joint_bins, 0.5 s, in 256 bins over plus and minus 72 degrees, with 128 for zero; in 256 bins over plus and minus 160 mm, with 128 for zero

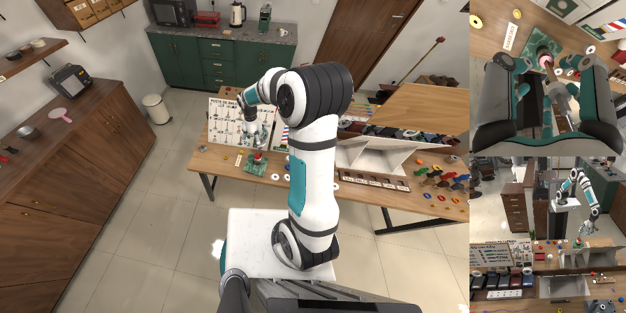R joints -17 29 102 -14 57 154, 555 97 226, -7 -24 -97, -61 -76 24, 72, tips 0 -44 146, 41 -13 146, 27 35 146, -27 36 147, -42 -13 147. Torso joints 755. Base. Camera 12 190 888, 54 2 -84, 3 -100 0

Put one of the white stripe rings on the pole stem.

128 144 128 125 113 134 93 128 128 128 128 128 128 127 128 128 129 127 127 128 128 128 128 128 128 128
